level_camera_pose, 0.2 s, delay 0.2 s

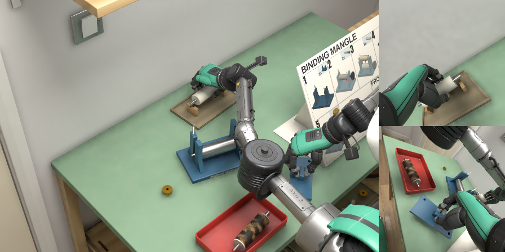R 291 1068 925, 0 100 0, -99 0 12, 9, tips 17 32 125, 23 56 126, 6 55 124, -10 43 56, -22 42 51. L 70 1093 1272, -10 96 26, 65 26 -72, 26, tips 17 -25 124, 22 -67 125, 5 -66 125, -12 -65 122, -27 -65 109. Base. Camera 1967, 0 70 71, 100 -1 0
R573767481500600500401500512009t500500500i500500500m500500500r500500500l500500500 L517773568490596526565526428026t500500500i500500500m500500500r500500500l500500500 B500500500

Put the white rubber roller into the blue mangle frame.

R573767481500600500401500512000t502520493i498486494m500495497l501499500 L518768567489596526565527428011t498465486i499520493m500509497r500504498l501501500
